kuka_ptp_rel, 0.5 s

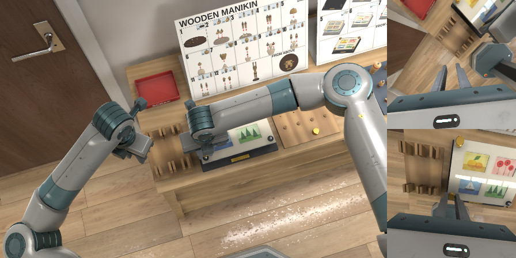R joints 93 7 -108 93 92 -73 85, 563 60 76, 0 0 -100, 0 -100 0, 21. L joints 71 43 -58 109 83 -112 21, 576 254 193, 0 0 -100, -64 -77 1, 29. Torso joints 666. Base. Camera 218 136 1233, 35 -5 -94, -28 -96 -5

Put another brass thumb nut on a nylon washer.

R: PTP_REL {A1 -0.80, A2 -0.10, A3 -0.49, A4 0.78, A5 -1.10, A6 0.57, A7 1.15}
R: GRIP(0.0)
